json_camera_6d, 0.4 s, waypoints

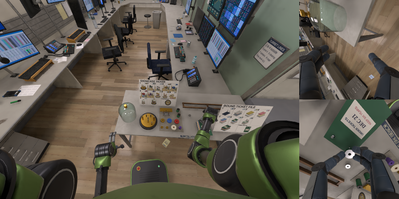R 506 197 961, -4 61 79, -72 53 -44, 16, tips 0 -17 145, 12 15 146, -12 15 146. L -268 317 774, -13 -14 98, 13 98 15, 98, tips 0 58 145, 12 -57 146, -12 -57 147. Base. Camera 989, 0 -59 -81
{"right": {"position": [0.506, 0.197, 0.961], "rotation": [0.689, 0.589, -0.422, -0.723, 0.530, -0.442], "gripper": 0.016, "thumb": [0.000, -0.017, 0.145], "index": [0.012, 0.015, 0.146], "middle": [-0.012, 0.015, 0.146]}, "left": {"position": [-0.268, 0.317, 0.774], "rotation": [0.983, -0.145, 0.110, 0.128, 0.980, 0.154], "gripper": 0.098, "thumb": [0.000, 0.058, 0.145], "index": [0.012, -0.057, 0.146], "middle": [-0.012, -0.057, 0.147]}, "base": [0.000, 0.000, 0.000]}

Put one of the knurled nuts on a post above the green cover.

{"right": {"position": [0.507, 0.200, 0.961], "rotation": [0.689, 0.588, -0.423, -0.724, 0.530, -0.442], "gripper": 0.001, "thumb": [0.000, -0.004, 0.139], "index": [0.012, 0.004, 0.142], "middle": [-0.012, 0.002, 0.141]}, "left": {"position": [-0.268, 0.317, 0.774], "rotation": [0.983, -0.146, 0.109, 0.128, 0.980, 0.154], "gripper": 0.099, "thumb": [0.000, 0.059, 0.145], "index": [0.012, -0.058, 0.146], "middle": [-0.012, -0.057, 0.147]}, "base": [0.000, 0.000, 0.000]}
